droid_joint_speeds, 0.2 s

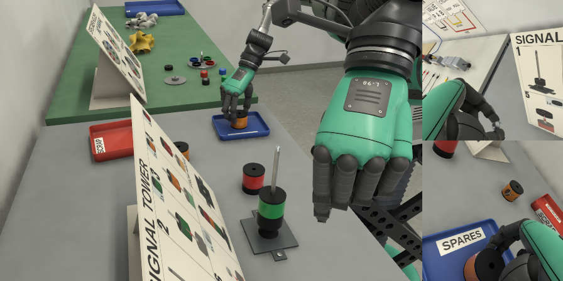R joints 100 71 -109 135 -123 47 -142, 398 -131 41, -1 0 -100, 78 62 0, 45, tips 15 15 124, 24 75 126, 7 75 125, -10 40 66, -22 39 59. L joints 151 85 -121 104 64 -98 66, 457 512 272, 1 0 -100, -56 -83 -1, 1, tips 15 -35 124, 16 -59 125, 6 -45 63, -10 -43 56, -22 -42 51. Torso joints 245. Base. Camera 614 761 518, -13 -84 -53, -99 15 -1

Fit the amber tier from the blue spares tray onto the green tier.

[0.00, 0.00, 0.00, 0.00, 0.00, 0.00, 0.00, 0.71, 0.005, 0.047, -0.005, -0.005, -0.021, 0.000, 0.003, -0.024, -0.001, 0.000, 0.000, -0.012, 0.004, 0.005, -0.010, 0.00, 0.00, 0.00, 0.00, 0.00, 0.00, 0.00, 1.00, 0.000, 0.000, 0.000, 0.000, 0.000, 0.000, 0.000, 0.000, 0.000, 0.000, 0.000, 0.000, 0.000, 0.000, 0.000, 0.000, 0.000, 0.000, 0.00]
